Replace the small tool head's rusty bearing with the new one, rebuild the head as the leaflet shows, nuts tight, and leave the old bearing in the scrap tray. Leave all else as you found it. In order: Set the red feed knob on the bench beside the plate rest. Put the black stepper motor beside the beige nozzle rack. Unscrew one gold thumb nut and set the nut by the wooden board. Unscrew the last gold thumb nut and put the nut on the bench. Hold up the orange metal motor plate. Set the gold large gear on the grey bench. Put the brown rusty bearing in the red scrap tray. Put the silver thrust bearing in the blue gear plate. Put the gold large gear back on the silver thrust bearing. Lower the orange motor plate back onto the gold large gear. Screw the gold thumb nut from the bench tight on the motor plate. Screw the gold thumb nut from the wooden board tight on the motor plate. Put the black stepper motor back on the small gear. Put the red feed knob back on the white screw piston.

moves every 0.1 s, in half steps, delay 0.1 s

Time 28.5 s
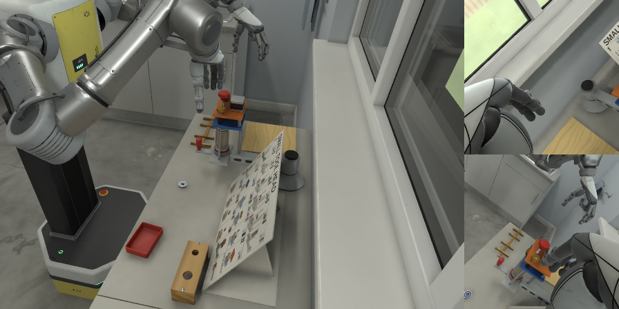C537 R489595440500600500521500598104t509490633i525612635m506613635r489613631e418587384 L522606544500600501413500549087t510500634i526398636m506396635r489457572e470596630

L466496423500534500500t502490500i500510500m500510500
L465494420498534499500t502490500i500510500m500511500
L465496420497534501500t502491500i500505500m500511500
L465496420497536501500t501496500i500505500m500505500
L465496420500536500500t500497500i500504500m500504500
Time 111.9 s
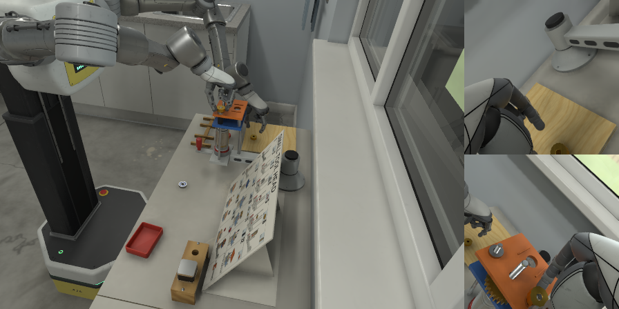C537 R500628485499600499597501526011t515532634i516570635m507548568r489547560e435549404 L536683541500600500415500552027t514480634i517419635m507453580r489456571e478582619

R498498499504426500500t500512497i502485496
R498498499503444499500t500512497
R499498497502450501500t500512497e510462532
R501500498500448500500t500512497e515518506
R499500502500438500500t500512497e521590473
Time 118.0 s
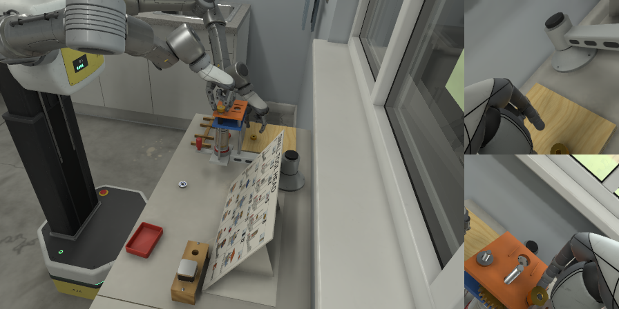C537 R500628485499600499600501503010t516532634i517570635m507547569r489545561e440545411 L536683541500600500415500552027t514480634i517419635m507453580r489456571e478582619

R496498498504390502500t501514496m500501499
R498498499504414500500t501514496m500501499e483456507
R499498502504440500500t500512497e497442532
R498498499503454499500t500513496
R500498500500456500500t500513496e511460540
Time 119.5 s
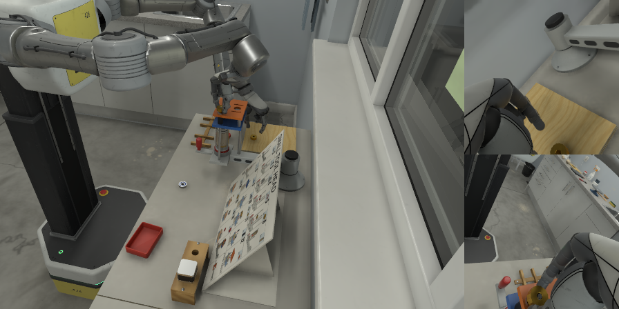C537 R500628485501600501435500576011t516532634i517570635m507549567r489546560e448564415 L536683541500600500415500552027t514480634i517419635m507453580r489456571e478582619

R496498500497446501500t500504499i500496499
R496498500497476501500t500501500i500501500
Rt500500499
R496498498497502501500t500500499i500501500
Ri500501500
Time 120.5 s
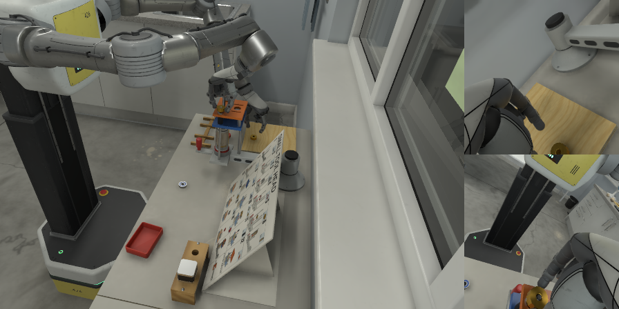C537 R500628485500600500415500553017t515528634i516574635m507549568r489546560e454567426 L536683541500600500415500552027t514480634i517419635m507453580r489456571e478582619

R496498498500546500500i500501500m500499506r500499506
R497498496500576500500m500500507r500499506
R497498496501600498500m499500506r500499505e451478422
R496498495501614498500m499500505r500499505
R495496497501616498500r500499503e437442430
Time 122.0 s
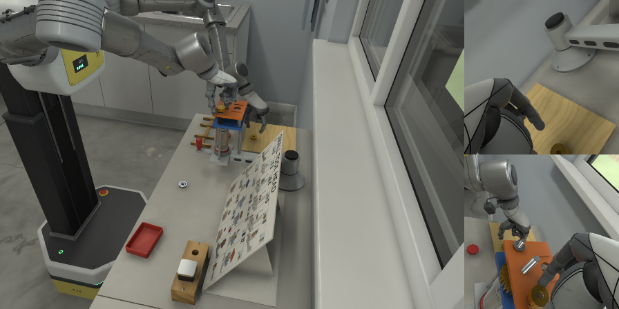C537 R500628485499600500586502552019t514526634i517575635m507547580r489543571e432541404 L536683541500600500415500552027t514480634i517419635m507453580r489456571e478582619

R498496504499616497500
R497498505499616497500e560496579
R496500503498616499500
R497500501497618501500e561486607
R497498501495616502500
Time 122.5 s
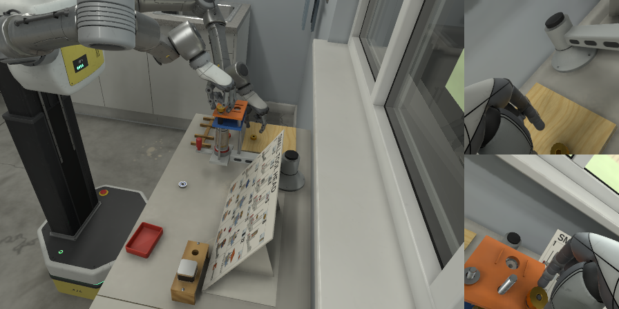C537 R500628485500600502588501453019t514526634i517575635m507547580r489543571e443545416 L536683541500600500415500552027t514480634i517419635m507453580r489456571e478582619

R496498500495606502500
R495498502496590503500e533502579
R493498501496558503500
R494498499496526503500
R495498497499506502500
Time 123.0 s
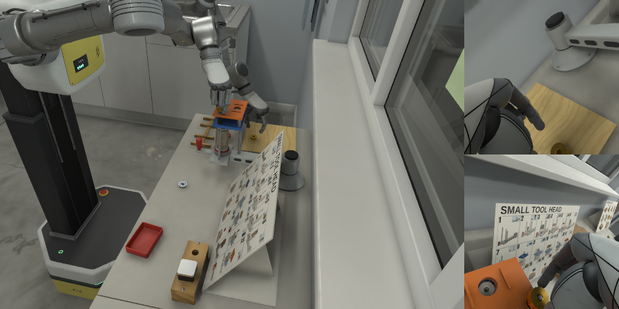C537 R500628485501600500532500405019t514526634i517575635m507547580r489543571e453544436 L536683541500600500415500552027t514480634i517419635m507453580r489456571e478582619

Rt501502500i500501501
Rt501505500i500497501
Rt501506500i500496500
Rt501505500i500493500
Rt500500499i500493500
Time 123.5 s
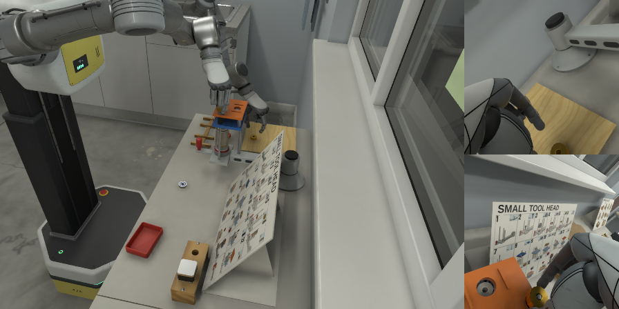C537 R500628485500600500532500405014t515530635i517573636m507547580r489543571e453544437 L536683541500600500415500552027t514480634i517419635m507453580r489456571e478582619

Rt500499500i500494500
Rt500506499i500495498
Rt501513497i501491496m500500497r500500497
Rt502518495i502487495
R497498501500484500500t501516495m500500496r500500497
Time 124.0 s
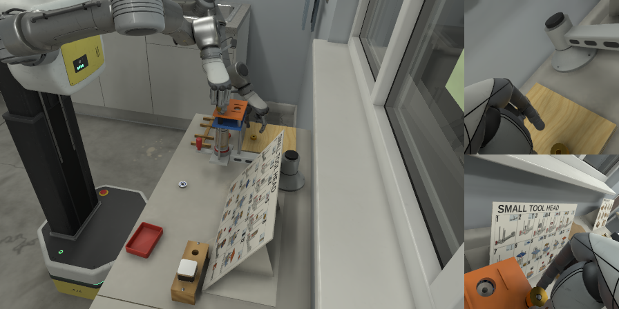C537 R500628485500600500532500405011t515531634i516570635m507547578r489543569e453544437 L536683541500600500415500552027t514480634i517419635m507453580r489456571e478582619

R498498499500460500500t501515496i502486496m500500497r500500497
R499498497500430500500t501514496m500500497r500500497
R497498496501404498500t501514496m500500497r500500497
R497498496503388499500t501514496m500500497r500501497e455506406
R496498498503384499500t501514496m500500497r500501497
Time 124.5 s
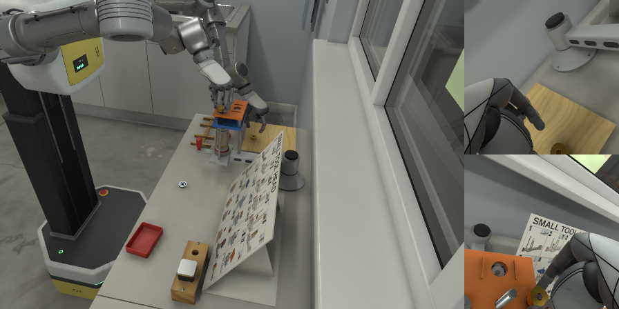C537 R500628485500600500577500437010t516532634i516570635m507547573r489543565e449544427 L536683541500600500415500552027t514480634i517419635m507453580r489456571e478582619

R498498499503384499500t501515496m500500497r500501497e443516402
R496498498503382499500t501515496m500500497r500501498
R496498498503382499500t501515496m500500497r500501498e446506431
R496500498502382501500t500515496m500501498r500502499
R497498501504402500500t500514496e476454499
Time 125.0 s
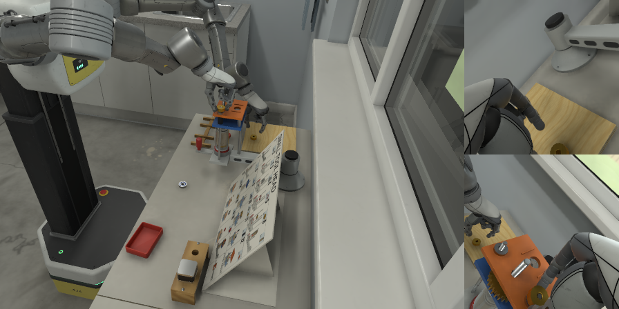C537 R500628485499600498593501536010t516533634i516570635m507548569r489545561e435546405 L536683541500600500415500552027t514480634i517419635m507453580r489456571e478582619

R497498501504432500500t500513496
R498498499502450501500t500513496
R498498499502454501500t500513496e510456541
R500498500501456498500t500513497e512504511
R499498502500446500500t500514496e516576470
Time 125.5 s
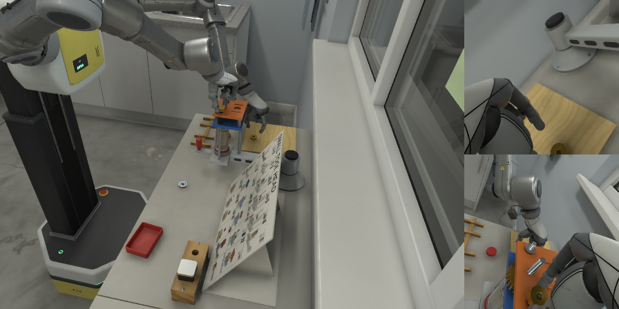C537 R500628485500600500559500581011t516532634i516570635m507548568r489547560e432533410 L536683541500600500415500552027t514480634i517419635m507453580r489456571e478582619

R498498499499432502500t500514496
R496498498499422502500t500515496
R496498500500410500500t500515496
R496498500499396502500t500514496e558588540
R496498500501386503500t500514496
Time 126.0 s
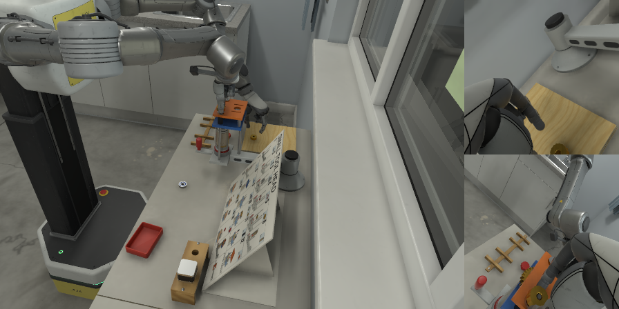C537 R500628485501600500496500600011t516532634i516570635m507548568r489547560e438554404 L536683541500600500415500552027t514480634i517419635m507453580r489456571e478582619

R497498501499382502500t500514496e572554590
R496498500499392502500t500514496
R496498500496408503500t500513496i502487496e551524588
R496498500496440503500t500506499i501494499
R496498498497472501500t500501500i500501500
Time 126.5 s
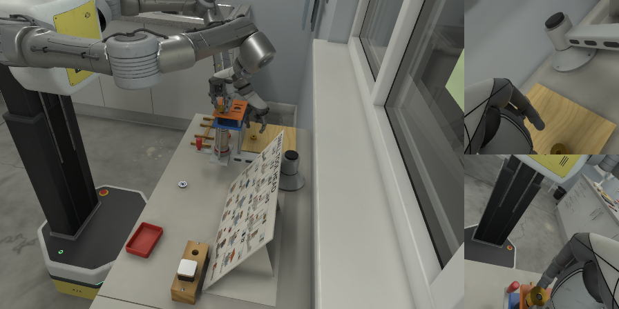C537 R500628485500600501418500557011t515531634i516569635m507548568r489547560e452566422 L536683541500600500415500552027t514480634i517419635m507453580r489456571e478582619

Rt500500499
R497498496497500501500t500500499i500501500
R496498498497518501500i500501500
R496498498498540499500t500499500i500502500e487496473
R496498498498570499500t500497500i500504500
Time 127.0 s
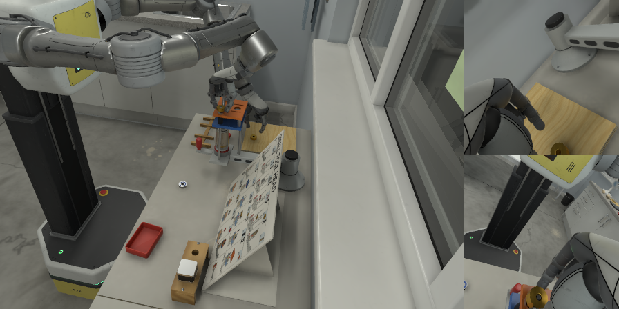C537 R500628485500600500419500559014t515529634i516572635m507548568r489547560e453567425 L536683541500600500415500552027t514480634i517419635m507453580r489456571e478582619

R496498495500598500500t499496500i500503500e455478426
R496498495501614498500t500498500
R496496495501616498500m500499503r500499503e436448425
R497496496503608499500m500499507r500499506
R498498499504598497500m500498508r500499506e453422473
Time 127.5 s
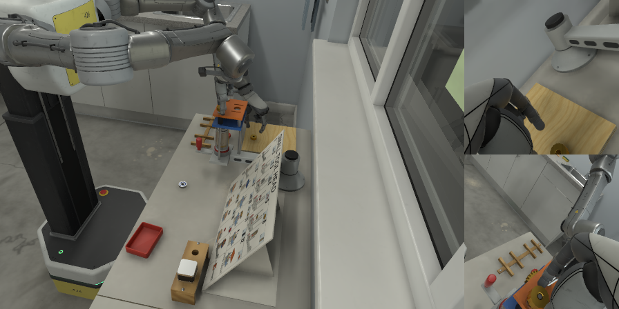C537 R500628485499600498496502600019t515526634i516575635m507548570r489546562e441558407 L536683541500600500415500552027t514480634i517419635m507453580r489456571e478582619

R500498500502588496500m500500507r500499506
R497496501502574496500m500500505r500498504
R496496500502562496500r500498503e485430524
R493498501501554498500r500499502
R493500501501554498500m500500501
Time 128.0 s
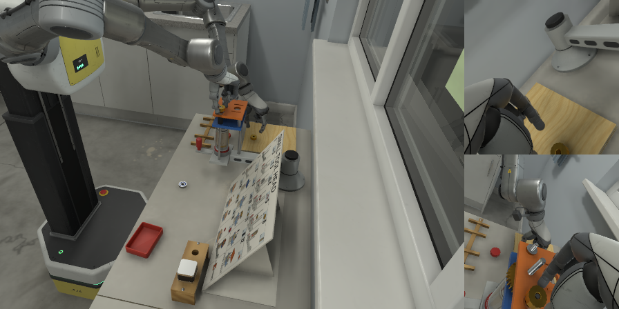C537 R500628485499600499560501580018t515526634i516575635m507547579r489543570e433537407 L536683541500600500415500552027t514480634i517419635m507453580r489456571e478582619

R494502499500568500500
R498500499501588498500
R500498500500604496500e530544511
R499496502499612497500
R498496504498616499500e558500574
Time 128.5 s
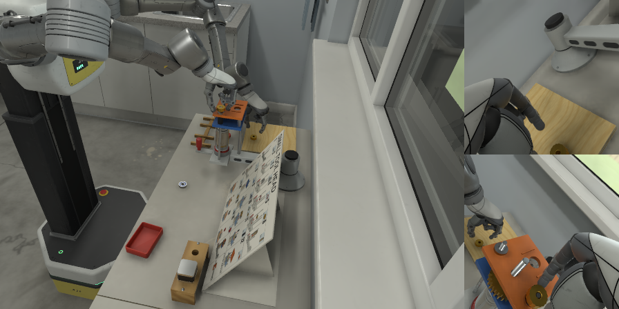C537 R500628485499600501598501518018t515526634i516575635m507547580r489543571e434545404 L536683541500600500415500552027t514480634i517419635m507453580r489456571e478582619

R498498504498618499500
R497498501496618500500e564490606
R496498500496616500500
R496496500496606500500e547494600
R496498500496594503500
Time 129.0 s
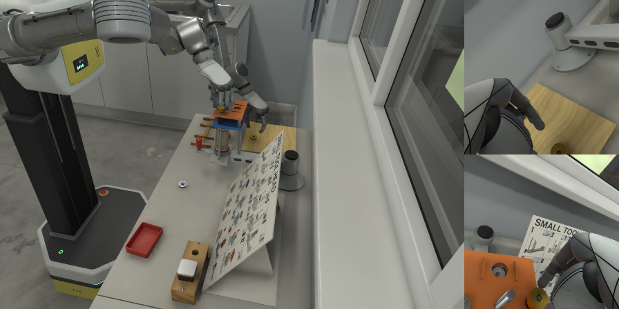C537 R500628485501600502565501424018t515526634i516575635m507547580r489543571e448544425 L536683541500600500415500552027t514480634i517419635m507453580r489456571e478582619

R496496500496566503500
R494500499496532503500
hold
hold
Rt500502500i500497500
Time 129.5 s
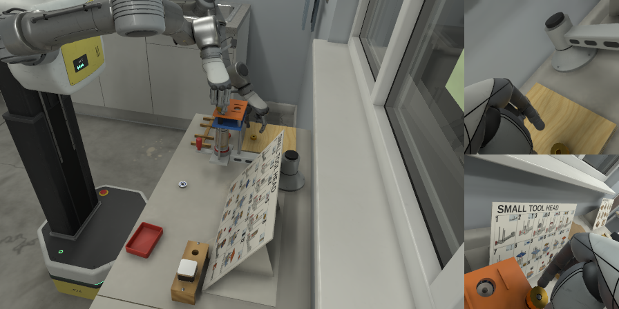C537 R500628485500600500531500405018t515526634i516575635m507547580r489543571e453545436 L536683541500600500415500552027t514480634i517419635m507453580r489456571e478582619

Rt501504500i500495500
R498498499i500495500
R498498499t500503501i500495500
Rt501503501i500499500
Rt500501500
Rt500504498i501493498
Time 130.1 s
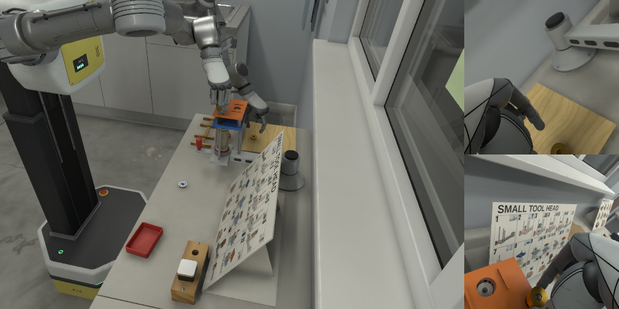C537 R500628485500600500532500405012t515530635i516571636m507547580r489543571e453545437 L536683541500600500415500552027t514480634i517419635m507453580r489456571e478582619

Rt501509497i502487497m500500497r500500497
Rt501513496i502484495
Rt501513497m500500496r500500497
Rt501513497m500500497r500500497
Rt501513497i502486496m500500497r500500497
Rt501513496m500500497r500500497
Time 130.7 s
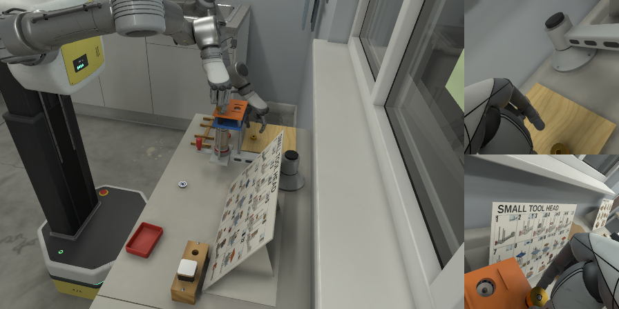C537 R500628485500600500532500405011t515531634i516569635m507547575r489544567e453545437 L536683541500600500415500552027t514480634i517419635m507453580r489456571e478582619

Rt501513496m500500497r500501497
Rt501513497m500500497r500501497
R496498498500488500500t500513497m500500497r500501497
R496498498500466500500t500513497m500500497r500501498
R498498499501436498500t501513497m500501498
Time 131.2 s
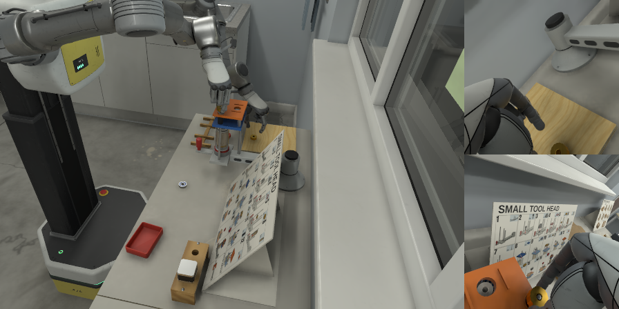C537 R500628485500600500534500406010t515532634i516569635m507547571r489545562e453545436 L536683541500600500415500552027t514480634i517419635m507453580r489456571e478582619

R498498499503408499500t500513497m500501498r500502499e469496431
R496498498502390501500t500513496m500501499
R496498498500384500500t500513496
R496498498503382499500t500513496e442518397
R496498498503384499500t500513496
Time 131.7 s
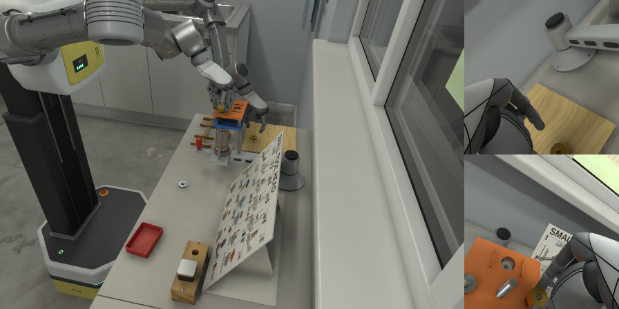C537 R500628485499600499592501460011t515532634i516569635m507548568r489547560e445545418 L536683541500600500415500552027t514480634i517419635m507453580r489456571e478582619

R496498498503384499500t500513497e443506424
R496500498504384502500t500513497
R496498498504398502500t500512497e472460489
R496498498504424500500t500512497e488444518
R498498499504444500500t500512497
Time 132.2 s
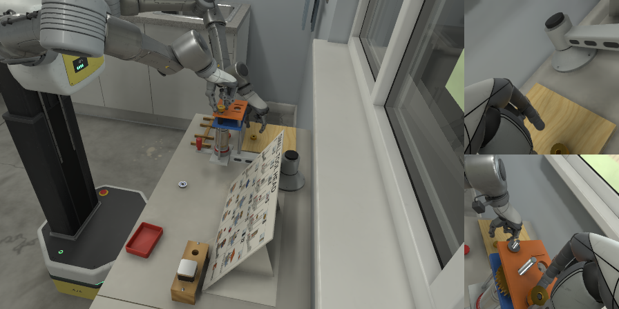C537 R500628485499600498582502557011t516532634i516570635m507548568r489547560e432542404 L536683541500600500415500552027t514480634i517419635m507453580r489456571e478582619

R499498497502452501500t500512496e508454540
R499498497500454500500t500512496e513502514
R498500499500444500500t500512496i503484495e518578471
R498500499500430500500t500513497
R497498496501420503500t500514496i502486496
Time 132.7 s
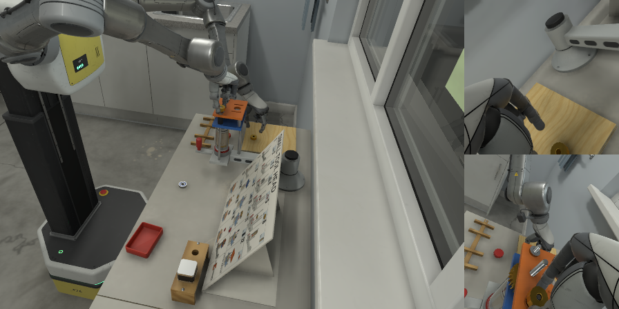C537 R500628485500600499546501589011t515531634i516569635m507548568r489547560e433539407 L536683542500600500415500552027t514480634i517419635m507453580r489456571e478582619

R496498500499408502500t500513497
R496498500499394502500t500512497e559588543
R496498500499384502500t500512497e568564572
R497498501499382502500t500513496
R497498501499394502500t500513496
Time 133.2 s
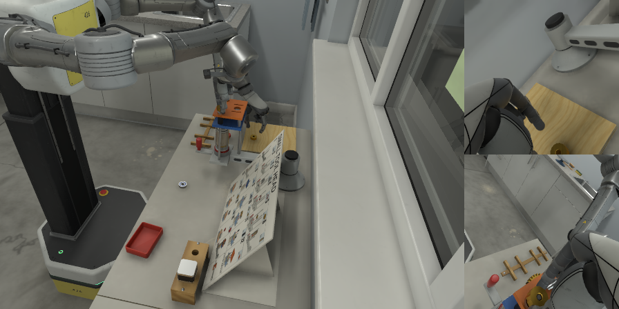C537 R500628485501600500463500593011t515532634i516569635m507548568r489547560e444562410 L536683541500600500415500552027t514480634i517419635m507453580r489456571e478582619

R496498498498412504500t500511497i502487496e548524584
R496498498496444503500t500505499i501495499
R496498498496474500500t500500501i500501500
R496498498t500499500
R496498498497502501500i500501500
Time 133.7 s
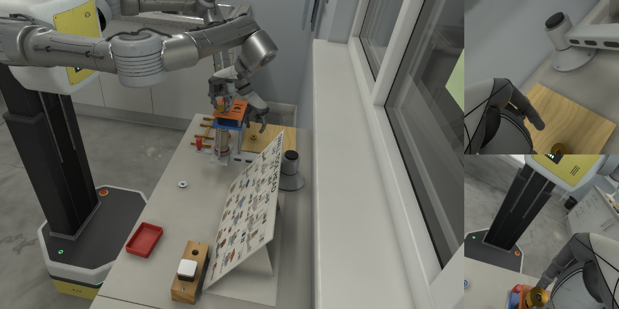C537 R500628485500600501415500552013t515530634i516570636m507548568r489547560e454567425 L536683541500600500415500552027t514480634i517419635m507453580r489456571e478582619

R498498499499522502500t500500499i500501500
R498500499500544500500t500499500i500502500e487494473
R497498496498574499500t500497500i500504500
R496498495498600499500t500496500
R496496495501614498500t500498500m500500502r500499502e440466416
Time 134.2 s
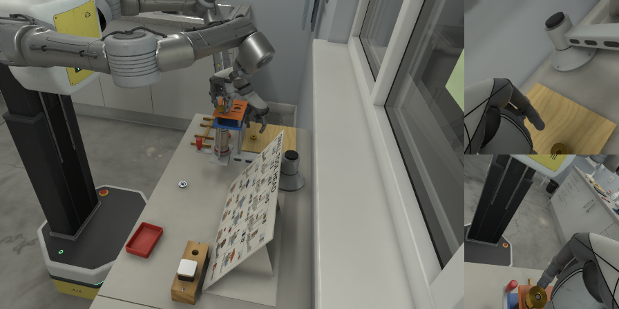C537 R500628486500600499433501574016t515528634i516573636m507548568r489547560e450565419 L536683541500600500415500552027t514480634i517419635m507453580r489456571e478582619

R496498495504616497500i500501500m500499506r500498505
R497496496504608497500m499500506r500499506e443432449
R498498499501596498500m499500507r500499506
R497496501501586498500m500500503r500499505
R496498503502572496500m500500502r500498504e477404526
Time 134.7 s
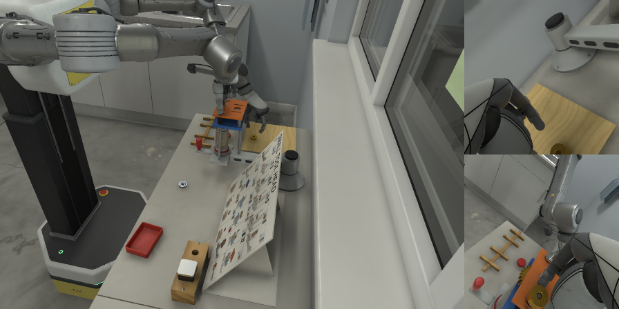C537 R500628485499600498523502597019t515526634i516575636m507548575r489545567e436549404 L536683541500600500415500552027t514480634i517419635m507453580r489456571e478582619

R496496500502558496500m500500502
R495496502501550498500e492474507
R493498501501550498500m500500502r500500501
R495502497501562498500m500500502
R497500496501582498500m500500502
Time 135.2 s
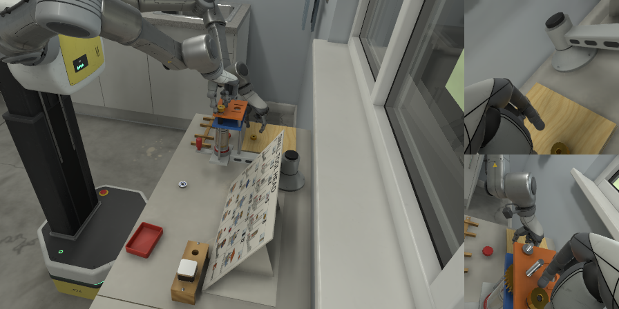C537 R500628485499600499570502571019t515526634i516575636m507547578r489543571e432537406 L536683542500600500415500552027t514480634i517419635m507453580r489456571e478582619

R498498499501602498500e527546505
R499498502499612497500
R500498504499616497500e558502569
R498498504498616499500
R497498501496616500500e563486604
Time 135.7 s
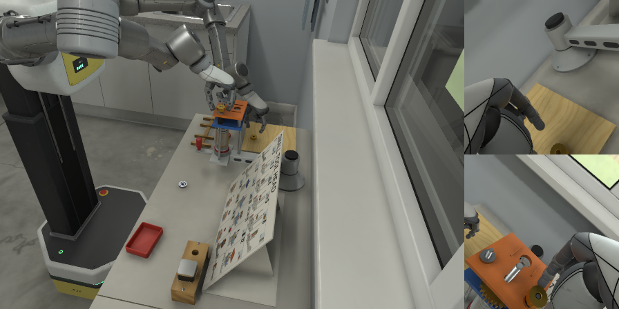C537 R500628485499600502600501491019t515526634i516575636m507547580r489543571e439546410 L536683541500600500415500552027t514480634i517419635m507453580r489456571e478582619

R497498501496616500500
R497498501496610500500e549496603
R495498502496598503500
R494498499496574503500
R494498499496538503500
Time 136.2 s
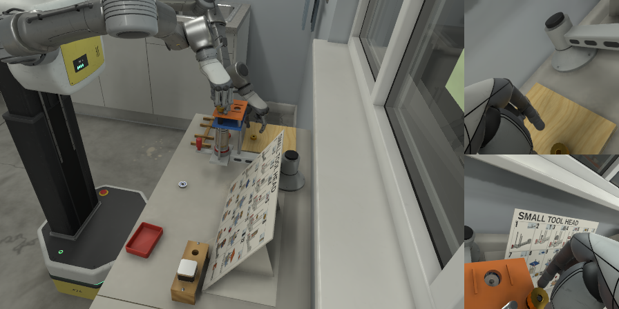C537 R500628485501600502547501412019t515526634i516575636m507547580r489543571e451544432 L536683541500600500415500552027t514480634i517419635m507453580r489456571e478582619

hold
R496498498499502502500
Rt501503500i500497500
R497498501500500500500t501505500i500494500
hold
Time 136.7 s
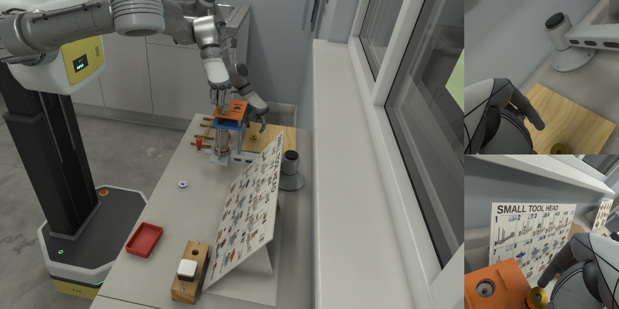C537 R500628485500600500531500405018t515527634i516575636m507547580r489543571e453544437 L536683541500600500415500552027t514480634i517419635m507453580r489456571e478582619

R496498498t501504500i500494500
Rt501503500i500499499
Rt499500500i500496499
Rt500505499i501492498m500500499r500500499
Rt501511497i502486497m500500496r500500497
R496500498500492500500t501514496i502484495
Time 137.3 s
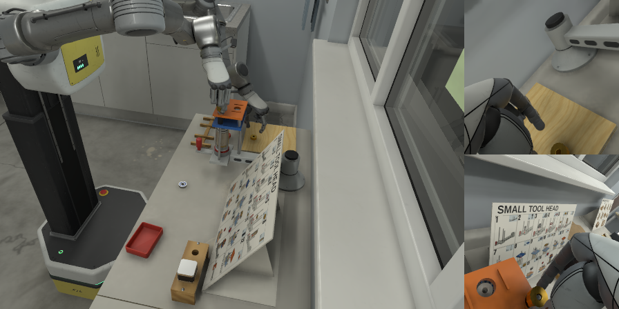C537 R500628485500600500531500405012t515531634i516571636m507547580r489543571e453544437 L536683541500600500415500552027t514480634i517419635m507453580r489456571e478582619

R496498498500470500500t501514496m500500497r500500497
R496498498500442500500t501514496i502484495m500500497r500500497e484496462
R496498498500412500500t501514496m500500497r500500497
R496498498503392499500t501514496m500500497r500500497
R496498498503384499500t501514496m500500497r500501497e451510401
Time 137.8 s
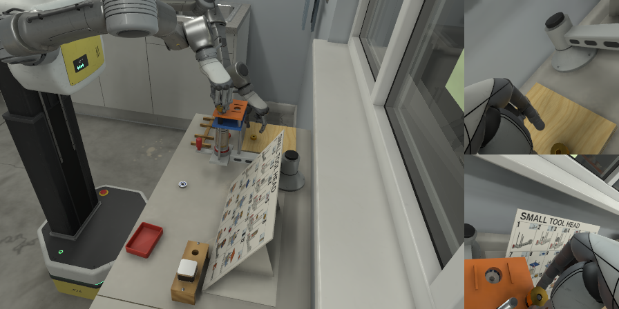C537 R500628485499600499565500424011t515532634i516569635m507548574r489543566e450543429 L536683541500600500415500552027t514480634i517419635m507453580r489456571e478582619

R496498498503382499500t501514496m500500497r500501497
R496498498503382499500t501514496m500500497r500501497
R496498498503384499500t501514496m500500497r500501498e443512420
R496500498502384501500t501514496m500501497r500501498
R496500498502392501500t501514496r500501499e469464486
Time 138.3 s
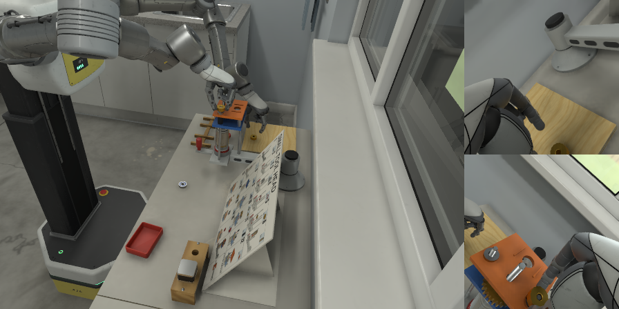C537 R500628485499600499599501517010t516532634i516569635m507548569r489545562e436546406 L536683541500600500415500552027t514480634i517419635m507453580r489456571e478582619

R496498498504418500500t501513496r500502499e485446515
R496498498504442500500t501513496
R499498497502452501500t501513496e506450540
R501498498500452500500t501513496e511490522
R500500500500446500500t500513497e516560479
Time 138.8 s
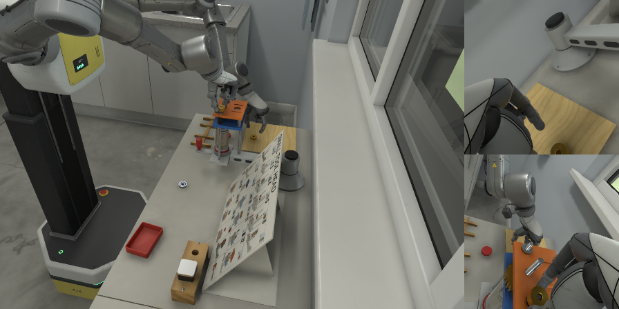C537 R500628485499600499564501577011t516532634i516570635m507549567r489547560e432534409 L536683541500600500415500552027t514480634i517419635m507453580r489456571e478582619

R496500498500434500500t500514497
R497498496501424503500t500515496i502486496
R496498498501410503500t500515496
R496498500499394502500t500513496
R497498501499384502500t500513496e568574568
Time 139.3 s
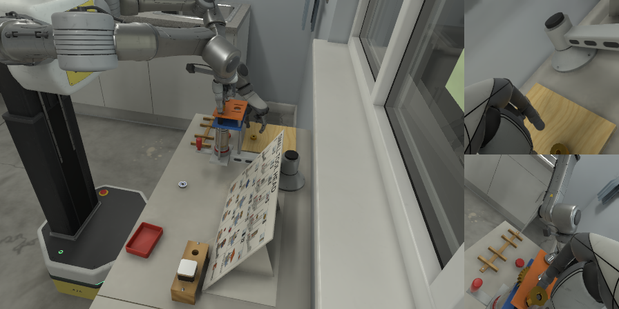C537 R500628485500600499507501600011t516532634i516570636m507549567r489547560e438554404 L536683541500600500415500552027t514480634i517419635m507453580r489456571e478582619

R497498501499382502500t500513496i503484495
R497498501499392502500t500513496e565534596
R496498498499408502500t500513497i502485496
R496498498496438503500t500507499i501493499
R496498498496470503500t500501500i500501500
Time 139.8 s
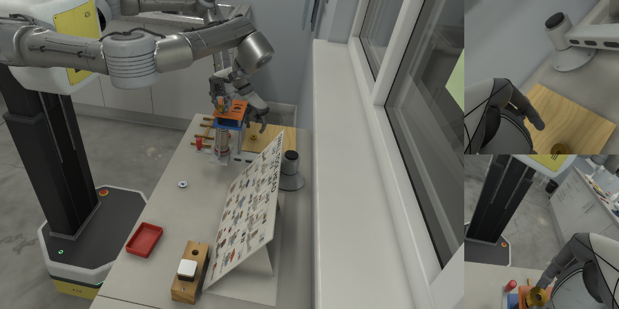C537 R500627485501600501422500563011t515531634i517569635m507549567r489547560e452566422 L536683541500600500415500552027t514480634i517419635m507453580r489456571e478582619

Rt500500499i500501500
Ri500501500
R496500498498502499500t500500499i500501500
Rt500499500i500502500
Rt499496500i499504499
